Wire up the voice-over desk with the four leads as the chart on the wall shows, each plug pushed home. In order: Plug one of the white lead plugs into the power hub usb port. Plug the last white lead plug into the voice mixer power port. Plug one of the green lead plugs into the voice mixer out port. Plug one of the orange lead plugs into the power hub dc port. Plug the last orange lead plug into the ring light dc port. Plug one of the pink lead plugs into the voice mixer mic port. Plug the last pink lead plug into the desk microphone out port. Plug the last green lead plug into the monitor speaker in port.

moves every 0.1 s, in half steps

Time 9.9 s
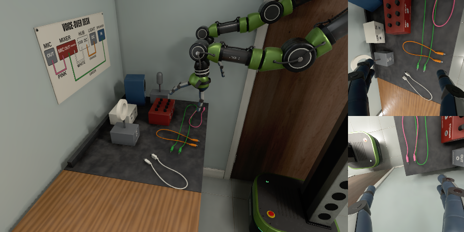C533 R558613548500600500404500528126t500425646i512574647m488574647e622526536 L516612460454588513584548476126t500575645i512426647m488426647e611550432

R508496498 L504498500
hold
hold
hold
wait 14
R506494500502498502500 L500494496
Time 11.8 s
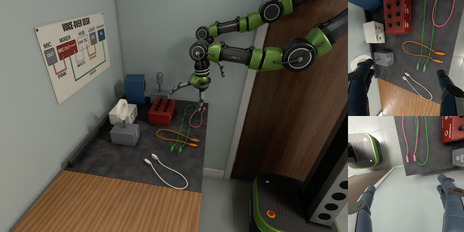C533 R558613547500600500404500528126t500425646i512574647m488574647e621526537 L516612460454588513584548476126t500575645i512426647m488426647e611550432

R496492504508482504500 L490480478498500502500
R482488508514462508500 L477464454498498504500
R462472512522438514500 L461444428496498506500
R448456515526420516500 L449430409494498508500
R436434513526410516500 L441418397490500510500
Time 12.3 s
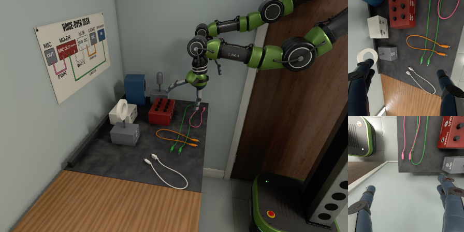C533 R553610550493599508400493501126t500425646i512574647m488574647e621526533 L511606451452587512583550475126t500575645i512426647m488426647e608548429

R430416513522408516500 L441414395490500512500
R426400511520410514500 L443412395488500514500
R428394511518414514500 L443412395488498514500
R432396509520422514500 L443412395488498516500
R442410507518434514500 L443414395488496518500
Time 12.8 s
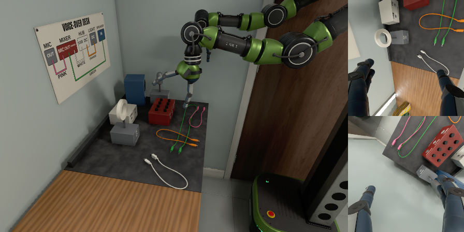C533 R537592552477597513418488444126t500425646i512574647m488574647e623530528 L498589431444583506579555472126t500575645i512426647m488426647e601543422

R462438504514456510500 L447422405490496518500
L455434417494496516500
L471454444
L488474470
hold
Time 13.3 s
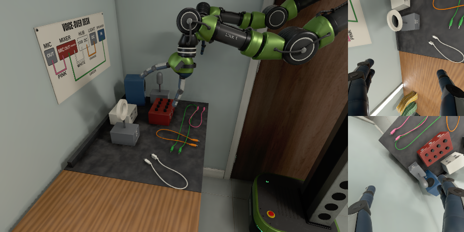C533 R532585553471595513431489429126t500425646i512574647m488574647e623531526 L489578416437578502574561471126t500575645i512426647m488426647e597538417

hold
hold
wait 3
R506496500 L504496502
R508496502 L506496502
hold
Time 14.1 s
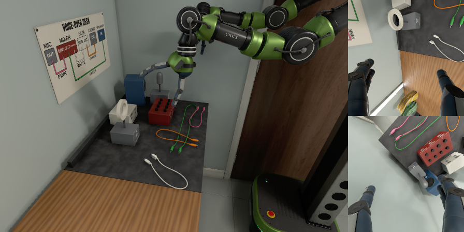C533 R532585553471595514431489429126t500425646i512574647m488574647e623532526 L489577415437578501574561471126t500575645i512426647m488426647e597538417

L506496502
hold
hold
hold
B501500500
B505501501
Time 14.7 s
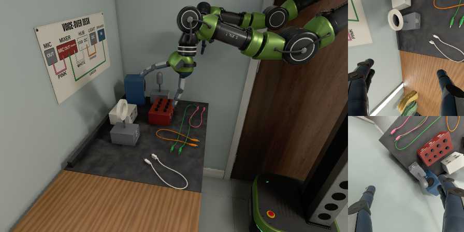C533 R532585553471595514431489429126t500425646i512574647m488574647e624532526 L489577416437578501574561471126t500575645i512426647m488426647e597539417

B511502502
B518502503
B524503504
B529504505
B534505506
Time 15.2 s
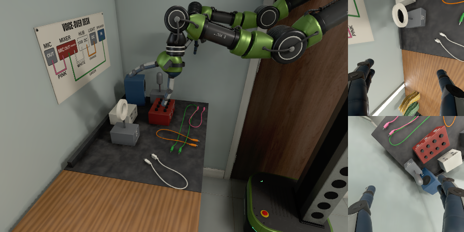C533 R519585552470595513432489428126t500425646i512574647m488574647e613531527 L478577414437578501574561472126t500575645i512426647m488426647e588538417

B539506507
B543507508
B546507508
B548507509
B549507509
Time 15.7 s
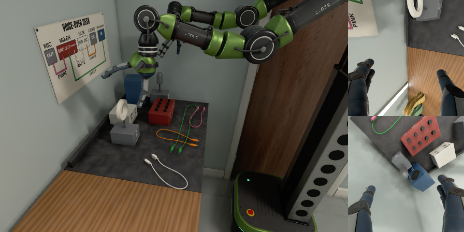C533 R493585549470595512434489426126t500425646i512574647m488574647e588532527 L456577410437578499575561475126t500575645i512426647m488426647e567538417

B550507509
B550508509
B550508509
B548507508
B545506508
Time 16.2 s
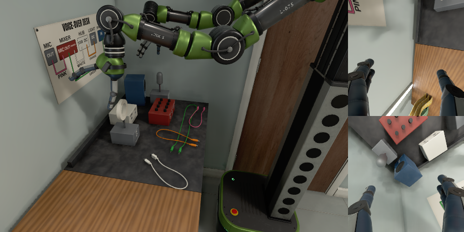C533 R465585546470595511436489424126t500425646i512574647m488574647e560532526 L432577406437578497576561477126t500575645i512426647m488426647e542539415

B542506508
B538506507
B533505506
B528504505
R508496501 B522503504
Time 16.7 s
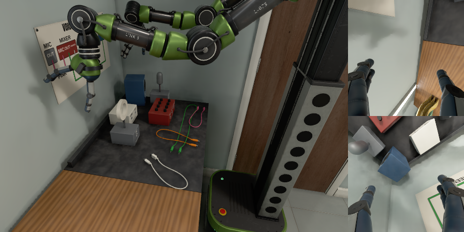C533 R445585543470595511438489422126t500425646i512574647m488574647e540532525 L415577402437578495577561479126t500575645i512426647m488426647e524539414

B516502503
B510501502
hold
hold
hold
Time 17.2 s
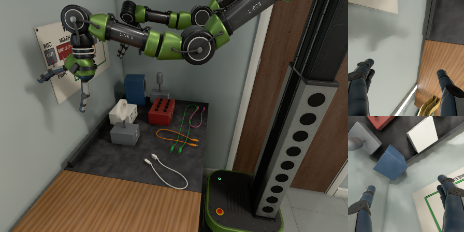C533 R441585542469595510438489422126t500425646i512574647m488574647e535533525 L412577401437578495577561479126t500575645i512426647m488426647e520539414

R506502501 L504500502
R502514502e492502501 L502514502e494506501
R500530502e494520501 L500530502e494524501
R500548502e494538501 L500548502e496542500
R502562502e494548499 L502562500e496552500
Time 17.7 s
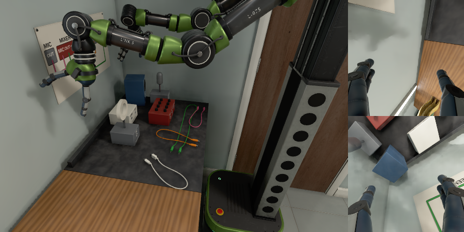C533 R441590542470595510438489422126t500425646i512574647m488574647e535535525 L412582401437578495577561479126t500575645i512426647m488426647e520542414

R504566500e496552500 L504564500e496556500
R506564501e496552500 L506564501e496556500
R506560501e496550500 L506560501e496554500
R506556503e494548501 L504556502e496552502
R504554502e494548501 L504554502e494550501
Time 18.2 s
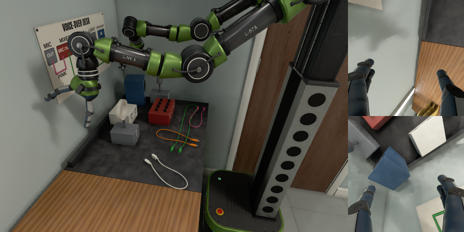C533 R441602542469595510438489422126t500425646i512574647m488574647e535547525 L413595401437578495577561479126t500575645i512426647m488426647e520554414

R504556502e494548501 L502554502e494550501
R504554502e494548499 L502554502e494550499
R504554500e494548499 L504554502e494550499
R504552500e494548499 L504550500e496550500
R504544500e494548499 L504542500e494550499
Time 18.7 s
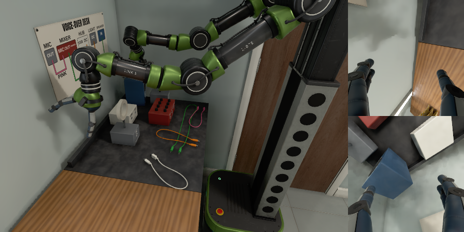C533 R441613542469595510438489422126t500425646i512574647m488574647e535558525 L413606401437578495577561479126t500575645i512426647m488426647e520565414

R504528500e494536501 L504528500e494536499
hold
R504502502
hold
hold
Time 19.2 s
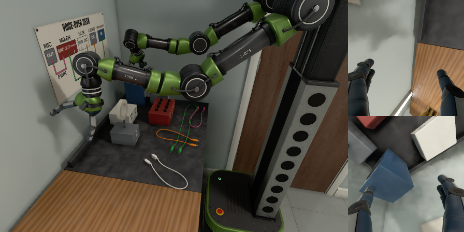C533 R441616542469595510438489422126t500425646i512574647m488574647e535563525 L413608401437578495577561479126t500575645i512426647m488426647e520570414

hold
hold
R520502526506482497500 L502498502
R537504552513462493500
R543514578519440492500
R534522589518426496500
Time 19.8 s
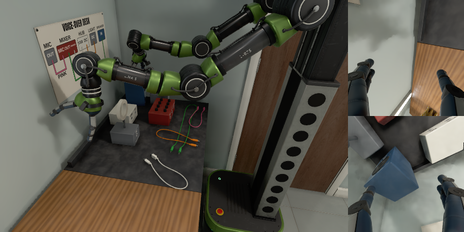C533 R445617548470595510451494413126t500425646i512574647m488574647e540570527 L413609401437578495577561479126t500575645i512426647m488426647e520570414

R523532582516414501500
R516536566510410505500
R510528541506430505500
hold
R503504508502482504500
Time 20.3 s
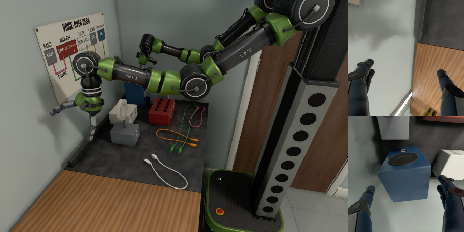C533 R448622559467594500499500400126t500425646i512574647m488574647e552583533 L413608401437578495577561479126t500575645i512426647m488426647e520570414

hold
hold
hold
R494512499
R486526499
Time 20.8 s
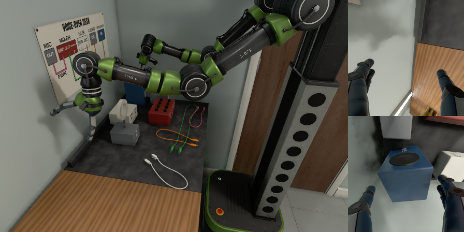C533 R448623559466594500501500400126t500425646i512574647m488574647e553583533 L413608401437578495577561479126t500575645i512426647m488426647e520570414

R478536498500498500500
R476538498
R480540498
R484540499
R486540501
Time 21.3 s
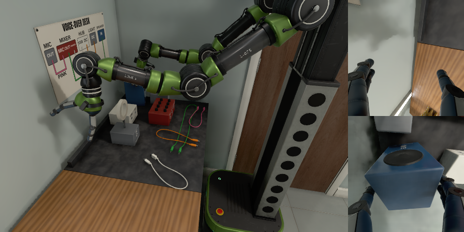C533 R443630559466594500502500400126t500425646i512574647m488574647e549580533 L413608401437578495577561479126t500575645i512426647m488426647e520570414

R488538501
R492528501
hold
R500510500
Rt500506502i500494502m500497501
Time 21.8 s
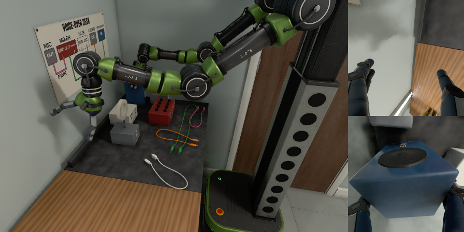C533 R441635559466594500502500400126t500423645i512577645m488574647e547578534 L413608401437578495577561479126t500575645i512426647m488426647e520570414

Rt500517506i500485505m500488504
Rt500528508i500477507m500479506
Rt500530507i500475507m500477506
Rt500528506m500479505
hold
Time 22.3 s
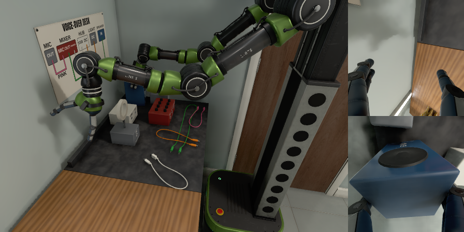C533 R441635559465594499502500400120t500432647i512571647m488568648e547578534 L413608401437578495577561479126t500575645i512426647m488426647e520570414

Rm500480505
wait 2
R504498500t500512503i500489503m500490503
R504488500t500499500i500500501m500500501
R504478500t500499500i500502500m500502500
R504470500t500499501i500502500
R502470500500500500500
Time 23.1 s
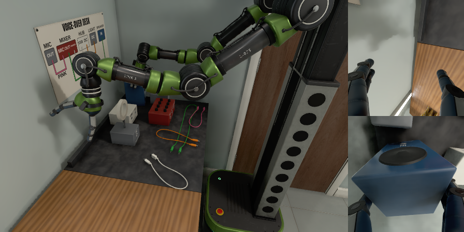C533 R441633559466594499502500400126t500429646i512574646m488571648e547579534 L412609401437578495577561479126t500575645i512426647m488426647e520570414

hold
hold
Rt500496499i500496500m500499499
Rt500496498i500495500m500498499
Ri500495500
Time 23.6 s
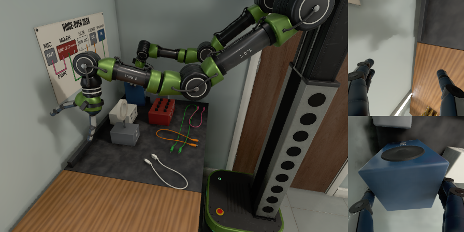C533 R441631559466594499502500400126t500426646i512569647m488569648e547578534 L413608401437578495577561479126t500575645i512426647m488426647e520570414

Ri500496500m500497499
Ri500495500m500497500
Rm500496500
Ri500496500m500496500
Ri500496499
Ri500496499m500496499
Rt500503501i500499500m500499500
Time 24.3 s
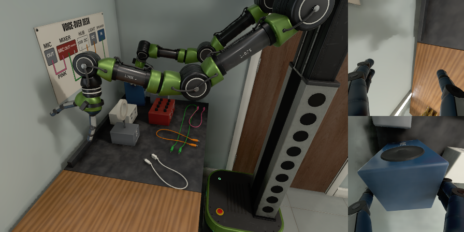C533 R441631559466594499502500400120t500425645i512562646m488562647e547578534 L413608401437578495577561479126t500575645i512426647m488426647e520570414

R504498502t500512504i500492502m500493501
Rt500523506i500484503m500485503
Rt500529506i500478503m500478503
Ri500477502m500478502
Rt500524503i500474501m500475501
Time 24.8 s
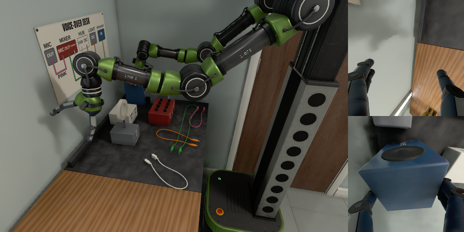C533 R441631559466594499502499400109t500435649i512561647m488562647e547578534 L413608401437578495577561479126t500575645i512426647m488426647e520570414

hold
Rt500521502i500473501m500474501
hold
hold
hold
R502490498504504500500
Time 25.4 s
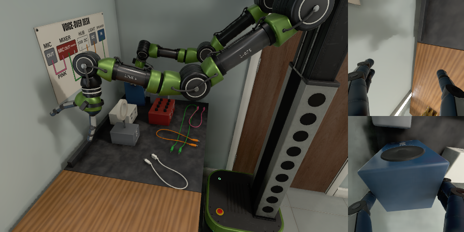C533 R441631559466594498503498400107t500437648i512561647m488561647e547578534 L413608401437578495577561479126t500575645i512426647m488426647e520570414

R500484496504508500500
R495482488504516500500
R488482479504526502500
R482484472504532502500
R480488472504532502500
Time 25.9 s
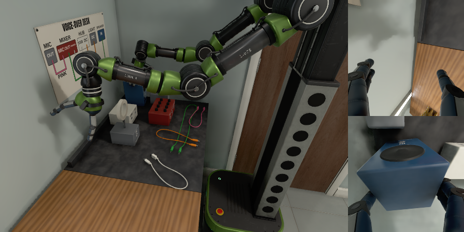C533 R440630557467594502492499400107t500436647i512560647m488560647e544575532 L413608402437578495577561479126t500575645i512426647m488426647e520570414

R484496478
R491504485502514500500
R497508494
Rt500517504i500482502m500483502
Rt500506502i500494501m500495501
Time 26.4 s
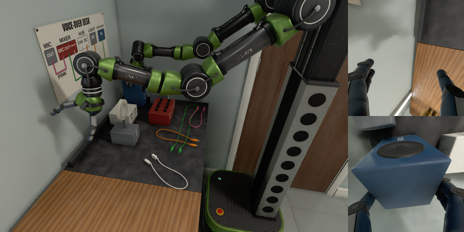C533 R438630555466594505482499402107t500435647i512559647m488559647e540571531 L413608401437577495577561479126t500575645i512426647m488426647e520570414

Rt500500501i500501500m500501500
Rt500499500i500503500m500503500
Rt500499501i500504500m500504500
Rt500500501i500505500m500504500
Rt500499501i500511500m500511500
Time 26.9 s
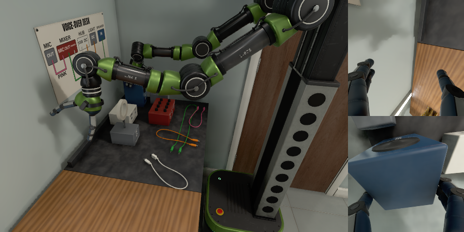C533 R438631555467594506481500402120t500426645i512563647m488564647e540570531 L412608402437578495577561479126t500575645i512426647m488426647e520570414

Rt500500501i500511500
hold
hold
hold
hold
R508496499500492500500t500506503
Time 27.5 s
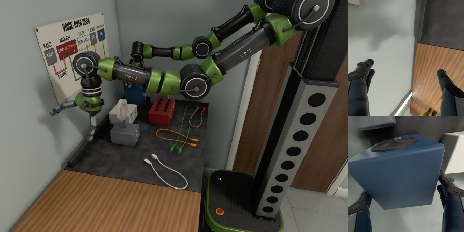C533 R438631555467594506481500402126t500421644i512574647m488574647e540570530 L413608401437578495577561479126t500575645i512426647m488426647e520570414

R516498501500484500500
R524502504t500507503
R528506505t500507503
R524506502
R516504501500498500500
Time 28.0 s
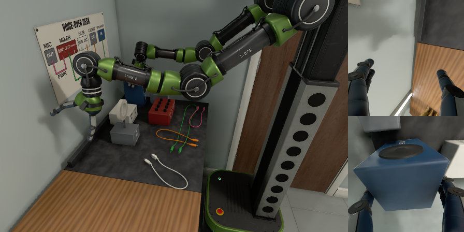C533 R441631556466594504488500401126t500426646i512574647m488574647e545576531 L413608401437578495577561479126t500575645i512426647m488426647e520570414

hold
Rt500501500i500496500m500496500
Rt500499500i500495500m500495500
Rt500498499
Ri500496499m500497499
Ri500496500m500497500
Ri500496500m500496500
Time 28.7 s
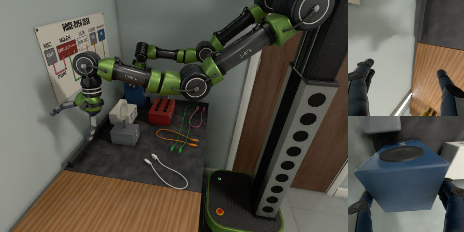C533 R442632556467594504489500401124t500424645i512566647m488566647e545577531 L413608401437578495577561479126t500575645i512426647m488426647e520570414

Ri500495500m500496500
R504498500m500496500
Ri500496499m500496499
Ri500496499m500496499
Ri500495500m500496500
Rt500502501i500499501m500499501
Rt500515505i500490502m500490502
Rt500529507i500480502m500480502
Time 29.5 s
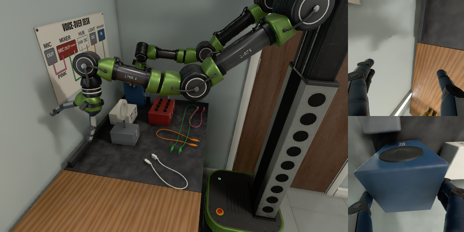C533 R442632556467594504489500401117t500426646i512560647m488560647e545577531 L413608401437578495577561479126t500575645i512426647m488426647e520570414

Rt500538506i500471500m500472500
Rt500534505i500470500m500471500
Rt500530504i500469500m500469500
Rt500527504i500467500m500468500
hold
hold
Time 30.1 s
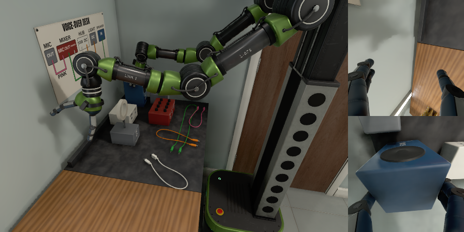C533 R442632556466594502489499401108t500435648i512560647m488560647e546577532 L413608401437578495577561479126t500575645i512426647m488426647e520570414

R502490496
R502480496
R502472496
R502466498
R502466498
R504466500t500530504i500471500m500472500
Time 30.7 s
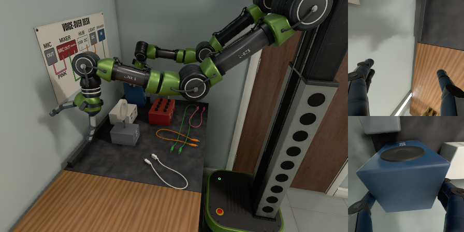C533 R442631556467594503489499401108t500435648i512560647m488560647e546577531 L412609401437578495577561479126t500575645i512426647m488426647e520570414

hold
R508466499
hold
R504474498
hold
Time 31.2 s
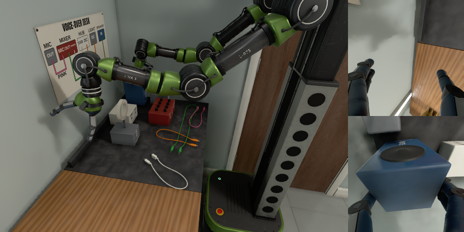C533 R442628556467594503489500401107t500436648i512560647m488560647e546577531 L412609401437578495577561479126t500575645i512426647m488426647e520570414

hold
R498484496500502500500
R493484491502504500500
R485484489502508502500
R483484486500508502500
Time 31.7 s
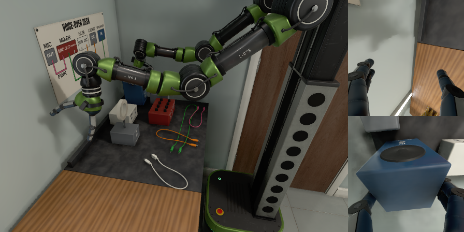C533 R440628555467594504487500401107t500436648i512560647m488560647e544575531 L412608401437578495577561479126t500575645i512426647m488426647e520570414

R485488489500508502500
R489490491500506500500
R497498494
R500502496
R506506499
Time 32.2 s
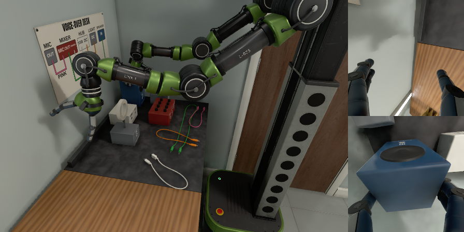C533 R437629553467594506483500401107t500436648i512560647m488560647e540571530 L412609401437578495577561479126t500575645i512426647m488426647e520570414

R506506499
R508500499
R504506498t500521504i500478502m500478502
Rt500507502i500493501m500493501
Rt500499500i500501500m500501500
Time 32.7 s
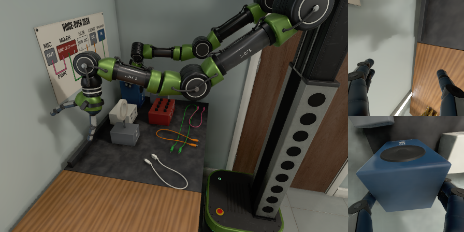C533 R437631554466594506483500401108t500436648i512561647m488561647e540570530 L413608401437578495577561479126t500575645i512426647m488426647e520570414

R504506498t500498500i500502500m500502500
Rt500499501i500503500m500503500
Ri500504500m500504500
Rt500499500i500510500m500510500
Rt500498500i500510500m500509500
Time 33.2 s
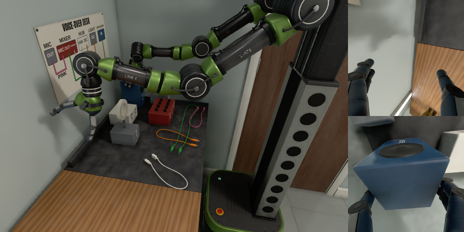C533 R436631554466594506483500402122t500428647i512567646m488567647e539570530 L413608402437578495577561479126t500575645i512426647m488426647e520570414

Rt500498499
Rt500498499i500502500m500502500
hold
hold
hold
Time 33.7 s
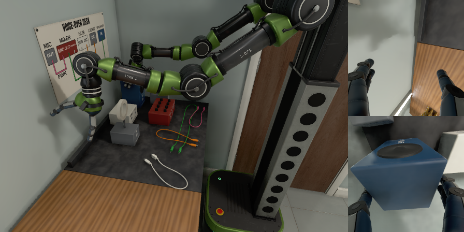C533 R436631553466594506483500401126t500423644i512574646m488574647e539570530 L413609401437578495577561479126t500575645i512426647m488426647e520570414

Rt500502501
Rt500503501
Rt500503502
Rt500504502
R506498499i500499500m500499500
R512482497t500508503i500495502m500496502
R520462496t500514504i500490503m500490503
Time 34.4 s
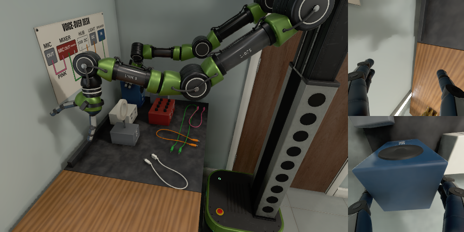C533 R437631553467594506483500401126t500424645i512573647m488573647e540570530 L413608401437578495577561479126t500575645i512426647m488426647e520570414

R537438495504500498500t500525507i500483505m500483505
R555422497508502497500t500526506i500482505m500482505
R582420499519504492500t500522504i500486503m500486503
R610428502527508490500t500520502i500487502m500488502
R634444508531510493500t500512500i500488501m500492500
